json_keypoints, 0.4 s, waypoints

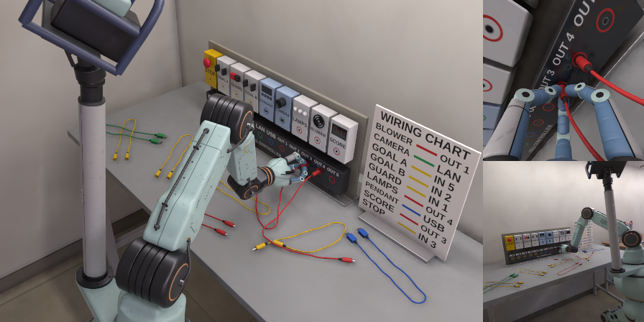R 610 291 76, 97 11 -22, -22 -2 -98, 7, tips 0 -12 145, 10 5 144, -10 5 144. Base. Camera -272 -687 1044, 45 67 -59, 83 -56 -1
{"arm": {"points": [493.1, 278.0, 102.4, 612.5, 290.9, 89.2, 606.6, 290.4, 63.0], "thumb": [0.0, -11.6, 144.5], "index": [10.1, 5.5, 143.8], "middle": [-9.6, 5.5, 144.1]}, "base": [0.0, 0.0, 0.000]}

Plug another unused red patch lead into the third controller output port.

{"arm": {"points": [490.1, 277.5, 102.7, 610.2, 290.4, 92.5, 602.8, 289.8, 59.7], "thumb": [0.0, -16.6, 145.1], "index": [13.7, 7.7, 144.4], "middle": [-13.3, 7.7, 144.4]}, "base": [-0.3, -0.1, 0.000]}
